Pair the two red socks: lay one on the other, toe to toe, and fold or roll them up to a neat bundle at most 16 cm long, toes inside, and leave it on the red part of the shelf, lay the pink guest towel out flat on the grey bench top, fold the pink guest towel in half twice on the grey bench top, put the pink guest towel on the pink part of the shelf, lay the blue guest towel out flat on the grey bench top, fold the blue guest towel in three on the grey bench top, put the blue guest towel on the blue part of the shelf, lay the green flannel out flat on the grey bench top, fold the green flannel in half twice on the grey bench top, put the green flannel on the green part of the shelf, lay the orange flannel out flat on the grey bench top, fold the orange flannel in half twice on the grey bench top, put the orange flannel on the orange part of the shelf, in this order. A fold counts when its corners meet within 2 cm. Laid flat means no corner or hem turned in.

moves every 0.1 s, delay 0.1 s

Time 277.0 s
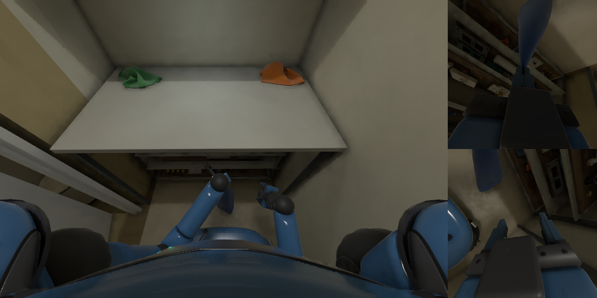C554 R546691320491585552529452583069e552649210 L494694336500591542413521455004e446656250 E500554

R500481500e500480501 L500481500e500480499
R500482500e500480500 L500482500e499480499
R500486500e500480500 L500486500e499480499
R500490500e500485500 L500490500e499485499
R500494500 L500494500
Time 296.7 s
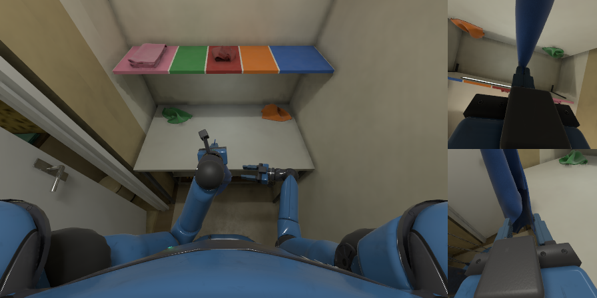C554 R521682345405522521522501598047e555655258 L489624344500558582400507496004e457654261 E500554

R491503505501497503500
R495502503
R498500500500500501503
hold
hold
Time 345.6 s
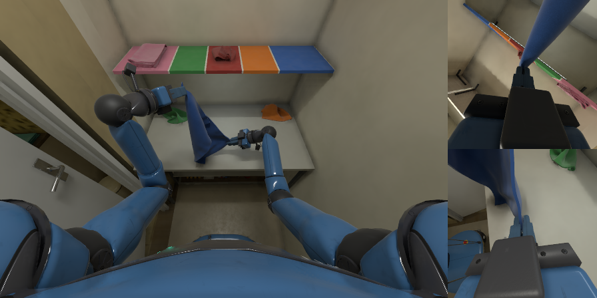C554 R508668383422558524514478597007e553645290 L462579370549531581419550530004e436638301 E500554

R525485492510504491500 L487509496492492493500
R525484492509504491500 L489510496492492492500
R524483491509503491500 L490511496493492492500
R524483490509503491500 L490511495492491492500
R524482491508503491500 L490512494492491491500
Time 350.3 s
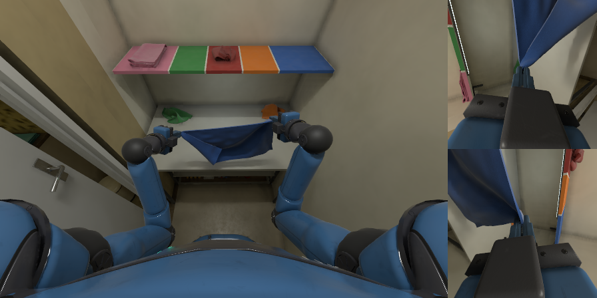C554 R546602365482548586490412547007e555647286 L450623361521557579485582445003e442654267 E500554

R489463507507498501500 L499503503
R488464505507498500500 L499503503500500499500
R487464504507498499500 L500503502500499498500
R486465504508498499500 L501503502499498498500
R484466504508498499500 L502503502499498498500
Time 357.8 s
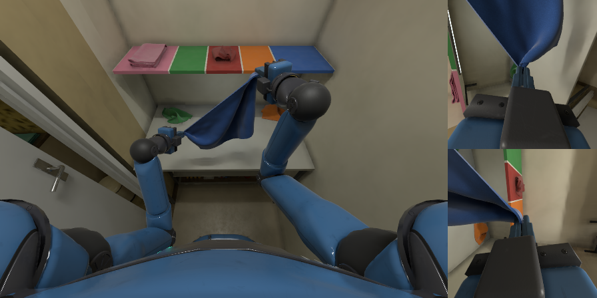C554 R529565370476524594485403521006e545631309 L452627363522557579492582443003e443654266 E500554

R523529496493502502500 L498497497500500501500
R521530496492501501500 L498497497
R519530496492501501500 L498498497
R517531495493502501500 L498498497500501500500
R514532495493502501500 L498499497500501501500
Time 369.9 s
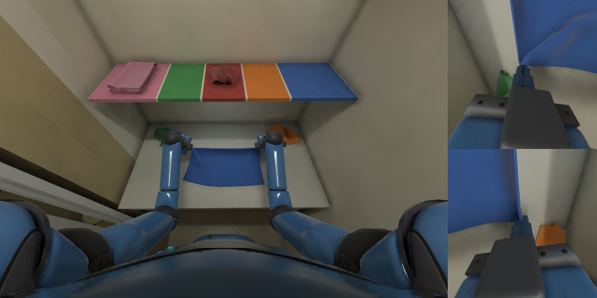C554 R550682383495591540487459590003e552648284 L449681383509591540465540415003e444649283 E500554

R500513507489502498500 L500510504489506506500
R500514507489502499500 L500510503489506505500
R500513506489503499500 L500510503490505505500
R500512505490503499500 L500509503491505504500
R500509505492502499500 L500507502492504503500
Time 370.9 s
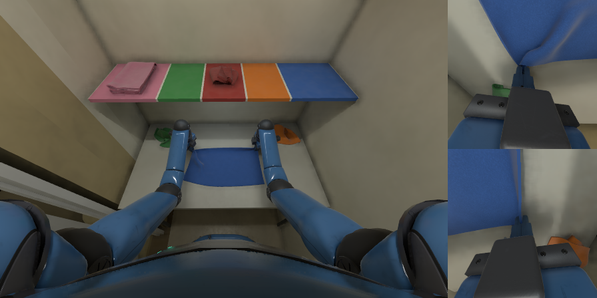C554 R550692388500599514492486599003e551639300 L449689386500599514449512415003e446641298 E500554

hold
R500500500500500500514 L500500500500500500515
R500500500500500500512 L500500500500500500512
R500499501500500500527 L499500500500500500527
L499499500
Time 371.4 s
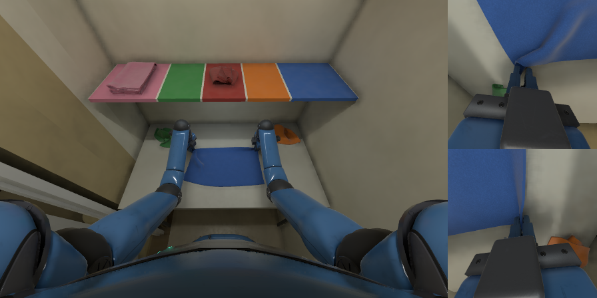C554 R550692389500599514491486599017e551639300 L449689385500599514449512415018e446641298 E500554

R500498501500500500528 L500498500500500500527
hold
R500499501500500500534 L501499500500500500531
hold
R500499501 L500499500
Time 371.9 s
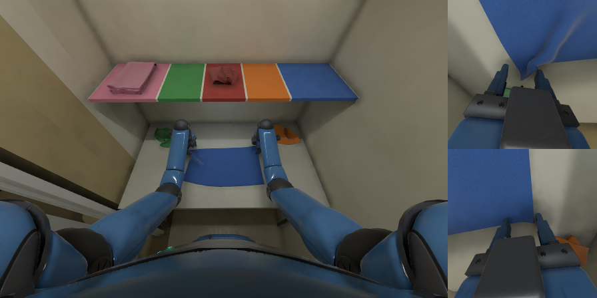C554 R550692389500599514491486599060e551638301 L449688386500599514449512415060e446641298 E500554

R500499501
R500498501
R500494499501500500500 L499495500500499500500
R501489498501500500505 L499489499501498500505
R502484497501500500500 L498484498501497499500
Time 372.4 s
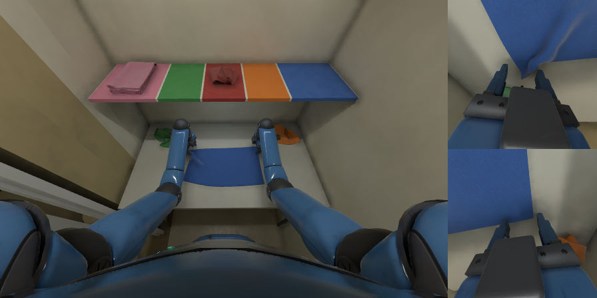C554 R550689389500599515491485599060e551638301 L449686385500599515450513414060e446641298 E500554

R502480497501500500508 L497481497501497499508
R501478497501500500500 L497478498502496499500
R501479497501500500500 L497479497502496500500
R500483498501500500500 L497484498501497500500
R500487499501500500500 L498489499
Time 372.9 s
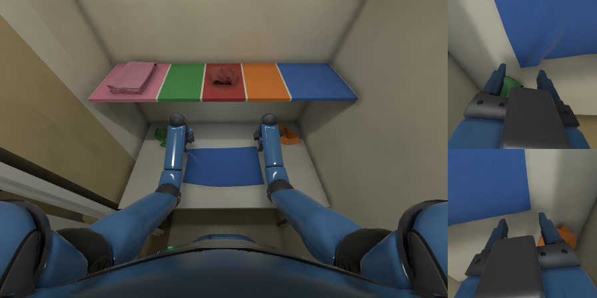C554 R551679388500599517491483598068e551639300 L447676384500598518456516411068e445641298 E500554

R500492500 L499494500500499500500
R500498500500500500505 L499498500500499500505
hold
hold
hold
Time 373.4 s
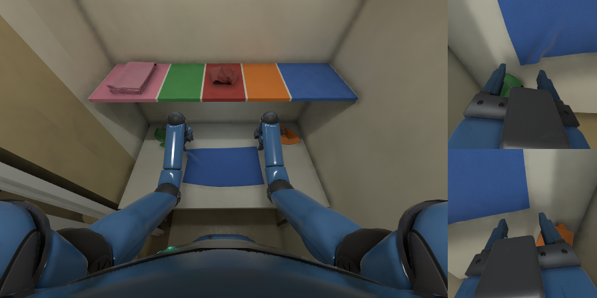C554 R550677388500598517491483598068e551639300 L447674384500598517457516411073e445641298 E500554

R500499500500500500505 L500499500500500500497
R500499500500500500497
hold
L500500500500500500507
hold
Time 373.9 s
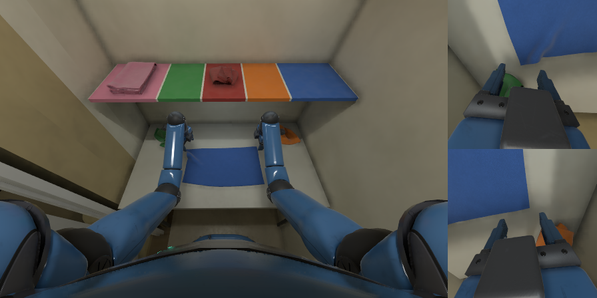C554 R550677388500598517491483598070e551639300 L447674384500598517457516411070e445641298 E500554

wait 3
R496500494499501499504 L503500491499499498504
R491500489499501498500 L507501482498497496500
R486501483498502496500 L510502474496494494500
R483502478497502495506 L511503470495492493500
R482504477496502494500 L511506467495491492500
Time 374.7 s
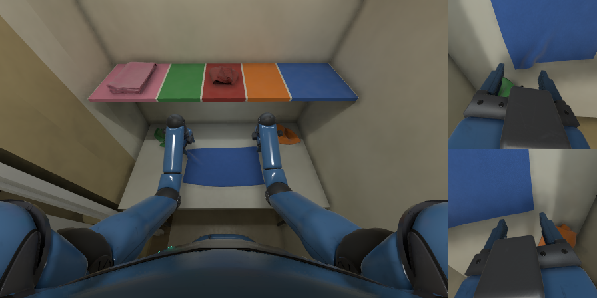C554 R546677382504599515493485599076e548642296 L450675376506599514464515408074e445645292 E500554

R483506478496503494503 L510509467494491491505
R485508480496503494500 L509511471494491491500
R488510483496502494503 L509512476494491491503
R490512485496502494500 L508513480493491490500
R491512488496503494500 L506514484494490490500
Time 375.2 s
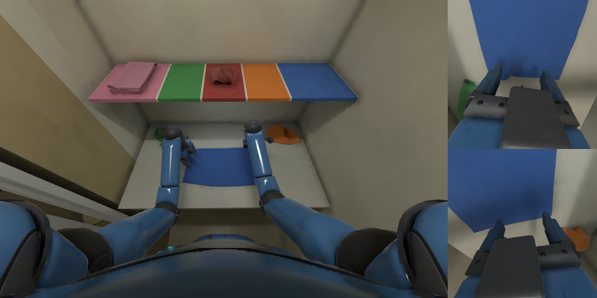C554 R538682371516598508496493600082e543644291 L455680360520598505483509402082e444650281 E500554

R493513492496503494500 L504516488494490491500
R495514495496502495503 L503517492494491492503
R498517497497501496500 L502519496496494494500
R500520499499501498500 L501520498498497497500
R500519500 L500518499
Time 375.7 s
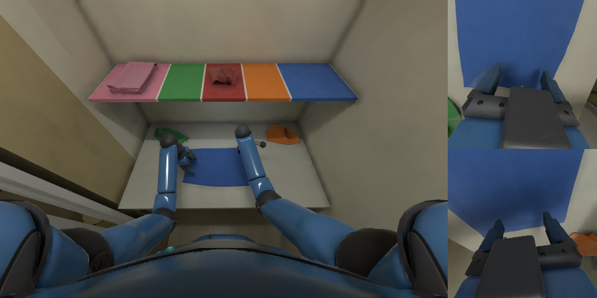C554 R535690368526597500500500600085e540644291 L457690356534594500499501400085e442651277 E500554

R500515500500500500500 L500515499
R499508500 L500509499
hold
hold
hold
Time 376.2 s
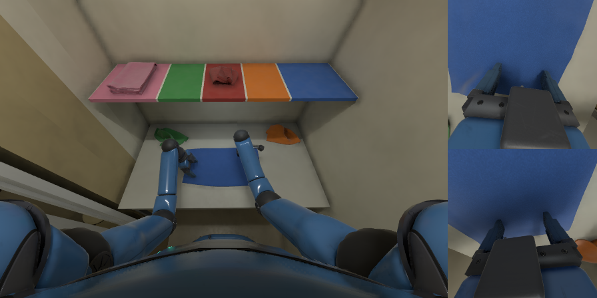C554 R535695368526597500500500600085e540644291 L457695356534594500499501400085e442652277 E500554

R500501503500498500500 L501501497500498500500
R499501506500496500500 L502501494500495500500
R499501509500493500500 L503500491500493499500
R498501511500491500500 L504500488500492499500
R498500514500490500500 L505501486500490500500
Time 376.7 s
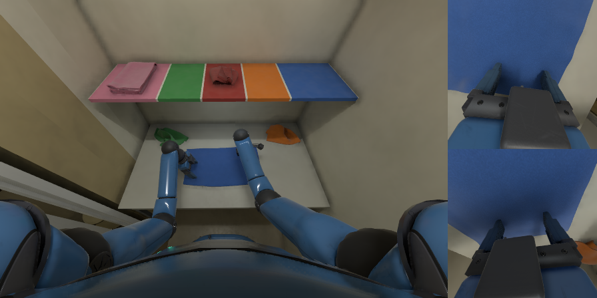C554 R534695371526597502493500600085e540642293 L458695353535594503507501400085e443653271 E500554

R497500515500489500500 L506501486500489500500
R496500515500489500500 L506500486500489500500
R495500515500489500500 L506500487499489500500
R494501514501489500500 L507501487500489500500
R493501514501489501500 L508501487500489500500
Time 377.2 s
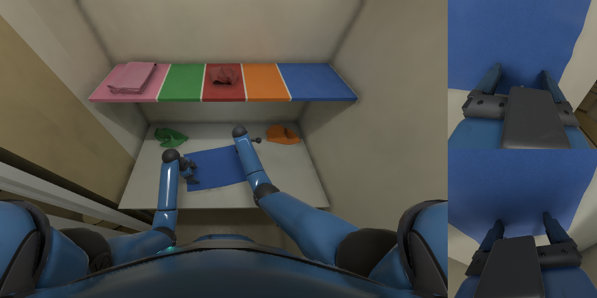C554 R532695379525597507473500596085e538639298 L461695345533594510527500404085e444655260 E500554

R493500513500489501500 L509501487500489500500
R493501513500489500500 L510501488500489500500
R492501514500489500500 L510500489500489500500
R492501513500489500500 L510500489500489499500
R491501512501489500500 L510501489500489499500
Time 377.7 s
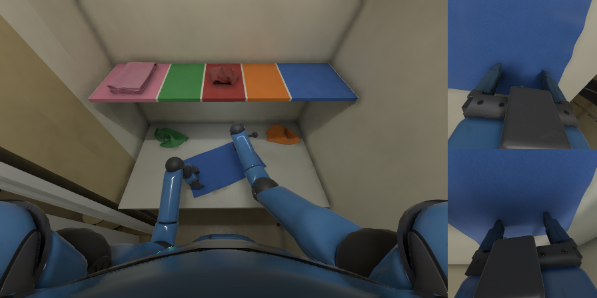C554 R528695386523597512453500589085e536635303 L466695338530594517547501412085e444656250 E500554

R491501511501489500500 L511501489500489500500
R491501511500489500500 L512500490500489500500
R490501511500489500500 L512500491500490500500
R490501510500490500500 L512500492500490500500
R491501509500491501500 L511500493500491500500
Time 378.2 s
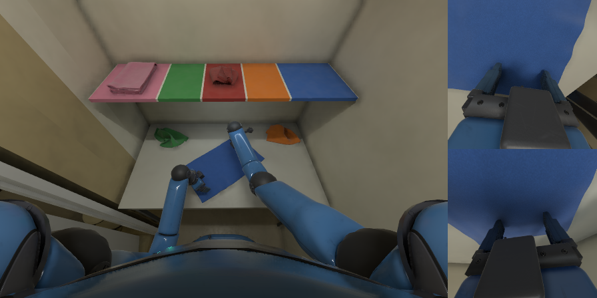C554 R523695392520597516436500577085e534631307 L472695333526594523564501423085e443656242 E500554

R493501507500492501500 L509501495500493499500
R496501505500494500500 L507501496500495499500
R498501503 L504501498500497500500
hold
hold
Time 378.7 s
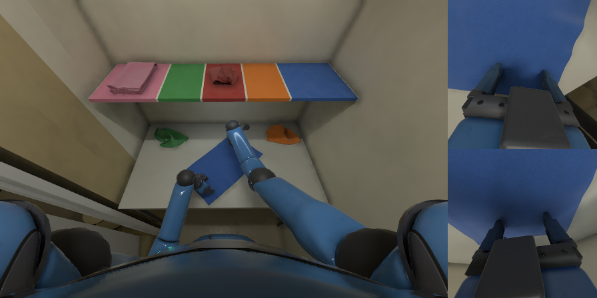C554 R521695395518597518428500570085e533629309 L476695330524594525572501430085e442656240 E500554

hold
R498501502501498500500 L503500498500498500500
R495501503501495500500 L506500497500496500500
R493501504500493500500 L509501496500493500500
R491502506500492500500 L511501495500491500500
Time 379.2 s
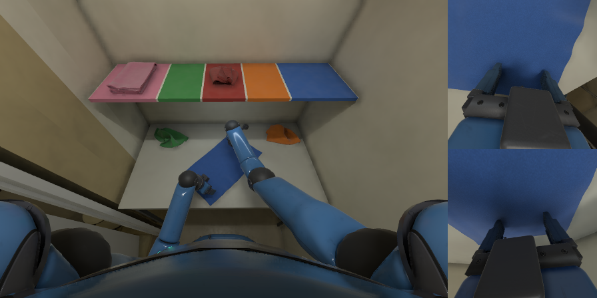C554 R519695396517597520424500565085e533629309 L478695329522594527576501435085e441656239 E500554

R489502507500490500500 L513501494500490500500
R487501507500489500500 L514501495500489500500
R486501507500489501500 L515501495500489500500
R487502506500489501500 L516501495500489499500
R487501506500489500500 L517501496499489499500
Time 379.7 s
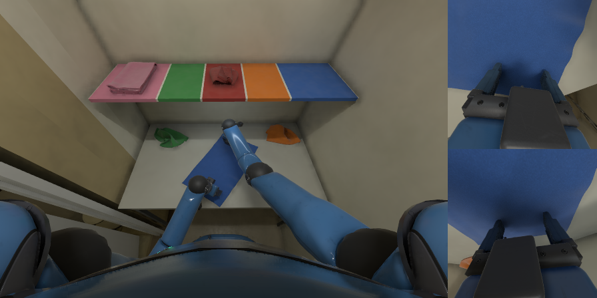C554 R512695400512597523413500548085e530625312 L486695326516594531588501452085e440656239 E500554

R487501505500489500500 L517501497499489500500
R486501505500489500500 L516501498500489500500
R486501504500489500500 L516501499500489500500
R485501503500488500500 L516501499500489500500
R485501503500488500500 L516501500500489500500
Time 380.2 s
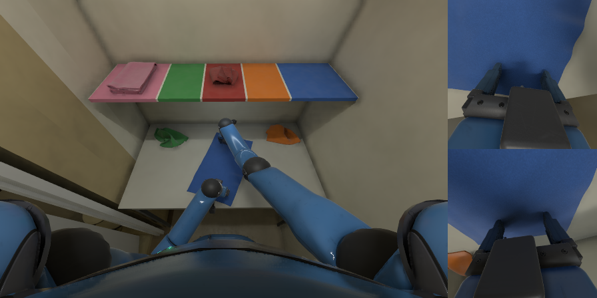C554 R505695402508597524404500529085e527620315 L494695325509594533596501471085e441656243 E500554

R486501503500489501500 L516501500500489500500
R486501502500489501500 L517501500500489500500
R486501501500489500500 L516501501500489500500
R485501501500489500500 L515501501499489500500
R486501500500489500500 L515501502499490499500
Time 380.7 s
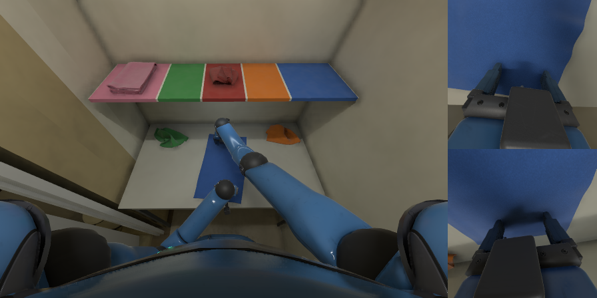C554 R497695403502597525400500508085e524615318 L503695325502594534600501492085e446656250 E500554

R488501499500490500500 L514501503500491500500
R490501499500493500500 L511501503500492500500
R493501499500495501500 L509501502500494500500
R496501499
R499501499500499500500 L502500501
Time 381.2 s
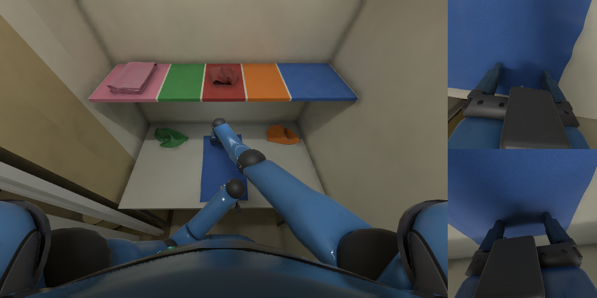C554 R492695403498597526400500495085e522614318 L508695325498594535600501505085e451656253 E500554

hold
R500501500 L500501501
hold
hold
L498494500
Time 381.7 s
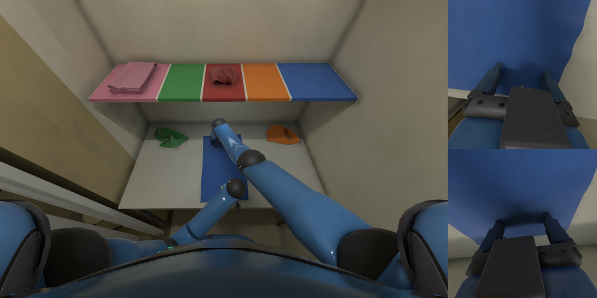C554 R492695403499597526400500495085e522614318 L509695326498594535600501505085e451656254 E500554

L497487500500501500497
L493488500499505501500
L489492499498509502495
L485495497498512502505
L482496496498514502507
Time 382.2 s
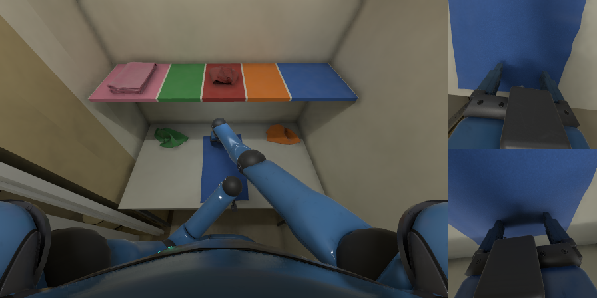C554 R492695403499597526400500495085e522614318 L504690325500595533600502492079e449656252 E500554

L479496495497514503500
R500500500 L478496494497514503497
R502494499 L478497494498514503500
R504487498500501500497 L478498494498514503497
R507486496500505501500 L480498494497514504500
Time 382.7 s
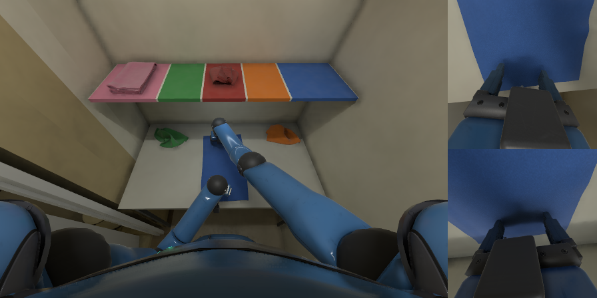C554 R493693402499597525400500495085e524618315 L492688322504596528594506465071e443656245 E500554

R511490493499510502495 L482499494497514504500
R518493489499514503500 L485499496498514503500
R524493486499515504500 L488500497498514503496
R527495481498515503500 L489501497499514503500
R528497478498516503495 L490500497499514503500
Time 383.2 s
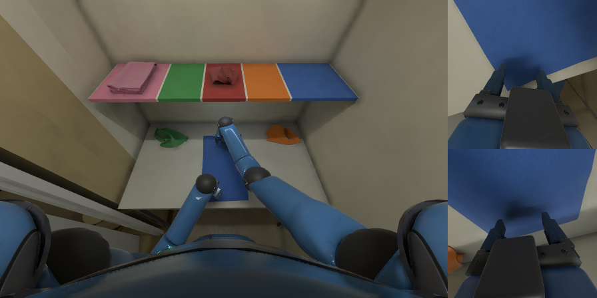C554 R503688395499597524402494519080e530631306 L484688319505597522580510441067e441656242 E500554

R528497476499516503500 L489500497499514503500
R527497474499516503497 L489500497498514504496
R526499473498516503500 L490500497498515504500
R523500474498516503500 L491500498499515503500
R517500475498515503500 L491501498499514503500
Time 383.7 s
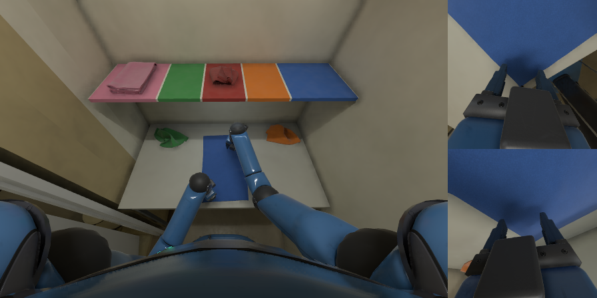C554 R517687381500598522413489548072e539643293 L478688318505598518560512421063e440656240 E500554

R512500474498516503495 L491501498499514503497
R508500473498516503500 L492500498498514503500
R506501471498515502500 L493500498498514504500
R506501471498515502500 L494501498499514504500
R506501471498516502496 L494502498499514503496
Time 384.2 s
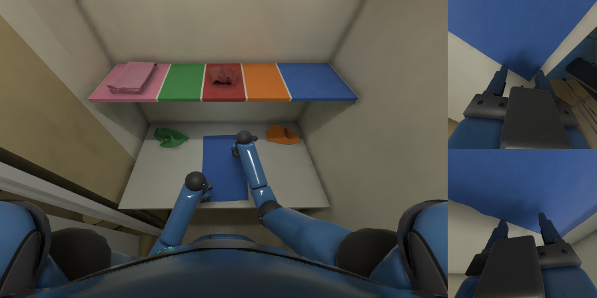C554 R522687366501598519431487572067e542649280 L474689317503599515535513407060e441656240 E500554

R506501469498516503500 L495502498498514503500
R505501467498515503500 L496502498498514503500
R505501467498515502500 L497502499499514503500
R505502466498516502496 L498502499499512503500
R505503465498516502500 L499502499499510502500
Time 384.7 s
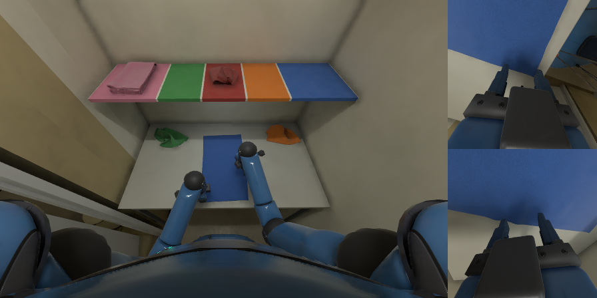C554 R524688348501599516457486589059e546654266 L472690316501599511510511401056e441656240 E500554

R504503464498515503500 L500502500499507501503
R503503463498515503500 L500501500500504501500
R502504462497515502496
R501504462498515502500
R500504465498513502500 L499499500500499500495
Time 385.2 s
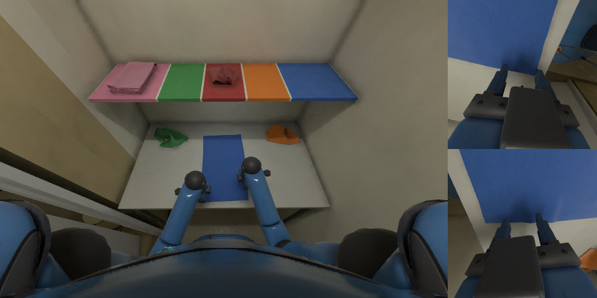C554 R526690328501599512485488598055e551656249 L472691316500599511502511401059e441656240 E500554

R500503471498510502500
R500503479499508501500 L500500500
R500502489 L501500500500500500505
R500500497500501500503 L500500500
hold
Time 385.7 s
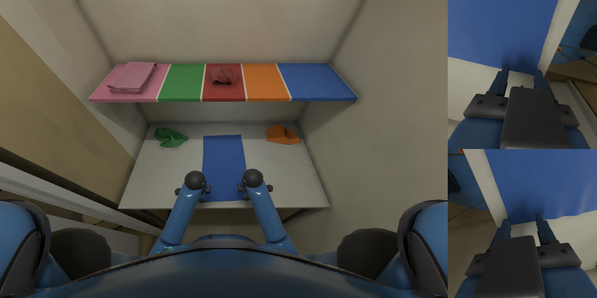C554 R526691318500599511497489599055e554656241 L472690316500599511503511401054e441656240 E500554

R500500501
hold
R501500500499500500496
hold
R500500500
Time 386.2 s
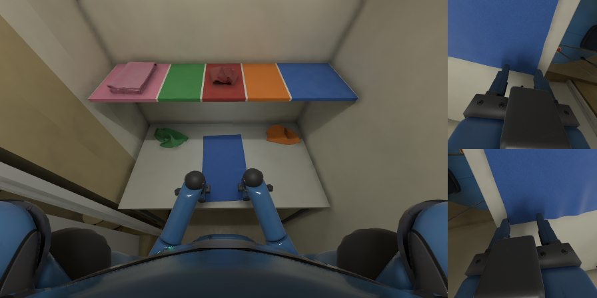C554 R526691319500599510497490599054e554656242 L472690316500599511503511401054e441656240 E500554

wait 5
L500500501
hold
hold
hold
L500500500
R500501500e501496497 L500501500e499496499
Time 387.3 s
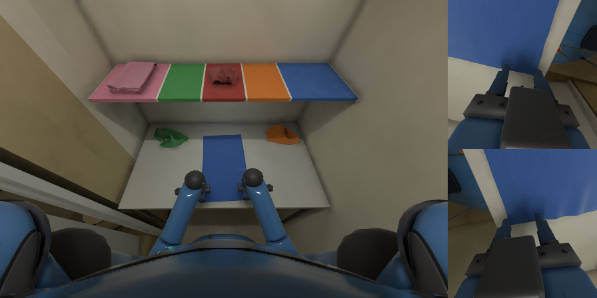C554 R526691319500599510497490599054e554656242 L472691317500599511503511401054e441656240 E500554

Re502491496 Le499491497
Re502487495 Le498486497
Re502484495 Le498484496
Re502482495 Le498482496
Re502481495 Le498481496
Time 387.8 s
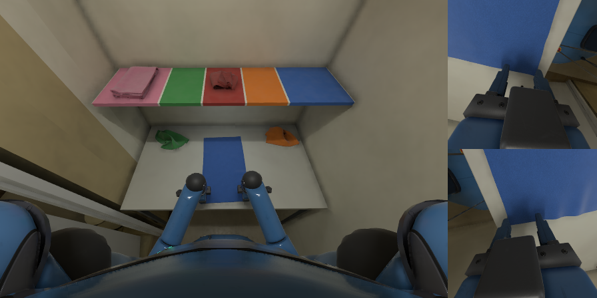C554 R526698319500599510497490599054e555656240 L472698317500599511503511401054e440656239 E500554

Re502481496 Le498481496
Re502482496 Le499482497
R500499499e501484497 Le499484498
Re501487497 L500499499e499487498
R500499500e501491498 Le499491499
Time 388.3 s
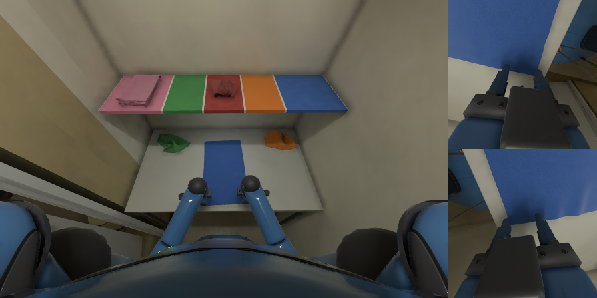C554 R526707318500599510497490599054e555656239 L472707317500599511503511401054e440656237 E500554

hold
hold
hold
hold
hold
R500501500499500501500 L500501500498500500500
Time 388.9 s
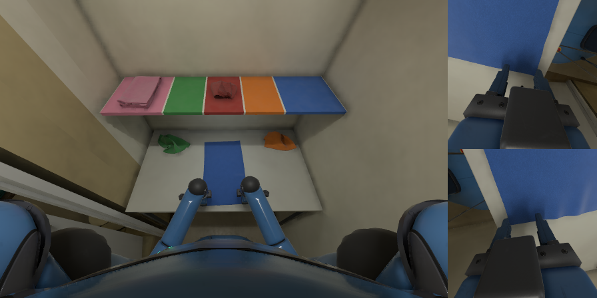C554 R526708318500599510497490599054e555656238 L472708316500599511503511401054e440656237 E500554

R500504501497500501500 L500504500496500500500
R500506501494500500500 L501507500494500500500
R500508501493499500500 L501508500493500500500
R501509501495499500500 L501508501495500500500
R501508500497500500500 L500508500497500500500
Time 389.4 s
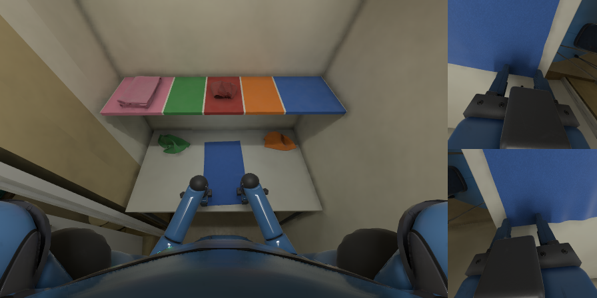C554 R526712319499600501496499600054e553656243 L472712316500600501503501400054e442656242 E500554

R500506500 L500506500
R500505500 L500505500
R500503500
R500503500500500500493 L500502500500500500493
R500503502 L500502502
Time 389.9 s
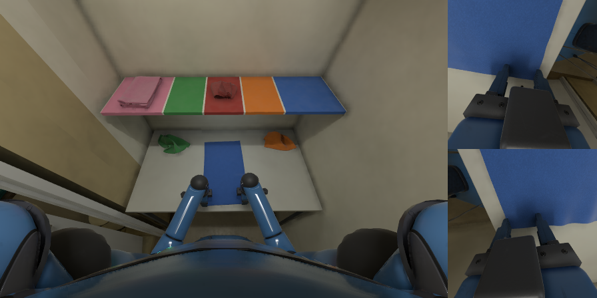C554 R526714320499600501497499600054e553656244 L472714317500600500503500400054e442656243 E500554

R500503503500500500490 L500502503500500500490
R500503504 L500502504
R500502504 L499502504500500500490
R500503504500500500490 L499502504500500500490
R500503505500500500490 L500503504500500501490
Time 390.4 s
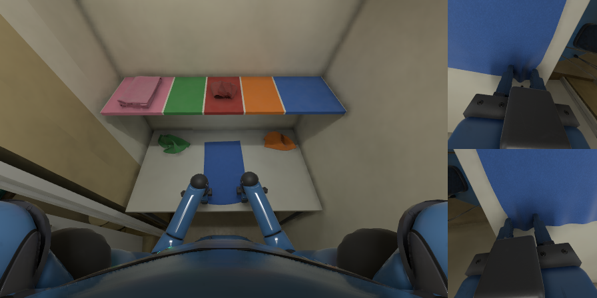C554 R526714321499600501497499600034e553656246 L472714319500600500503500400034e443656244 E500554

R500503504499500500490 L500502505500500501490
R500503504500500500490 L500502505499500500490
R500503503500500500493 L500502505
R500503504500500500490 L500502504500500500492
R500503504500500500493 L500502504
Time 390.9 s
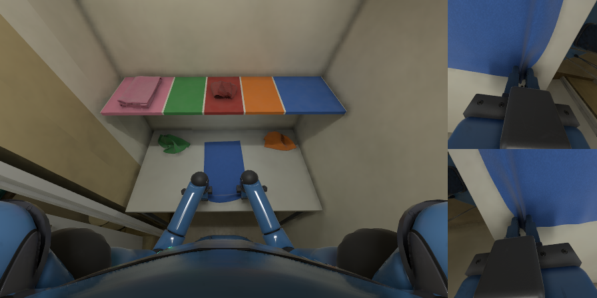C554 R526713323499600501497499600014e552656247 L472713321500600500503500400011e444656246 E500554

R501503504500500500493 L499502504500500500495
R501503504 L499502505
R500503504500500499497 L500503505
hold
hold
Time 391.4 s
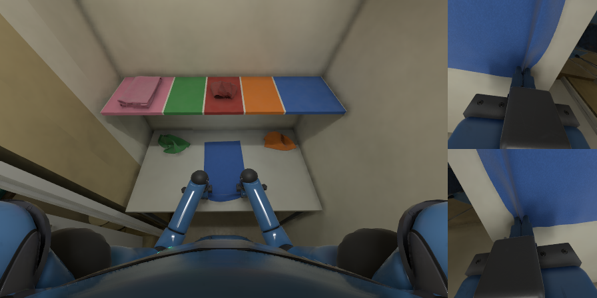C554 R526713325500600501497499600005e551656249 L472714323500600500503500400006e444656248 E500554

hold
hold
R500503501500500500507
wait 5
R500499498 L499499498
R500496495500500500490 L499495494500500500490
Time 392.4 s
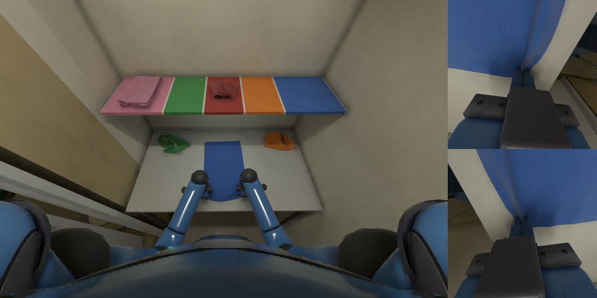C554 R526713324500600501497499600006e552656248 L472713322500600500503500400006e444656248 E500554

R501492491 L499491490
R501488486 L499488487
R501486482501500500500 L499488483502500500500
R502487481503500500500 L499488482503499500500
R502489481504500500500 L499489481504500500500
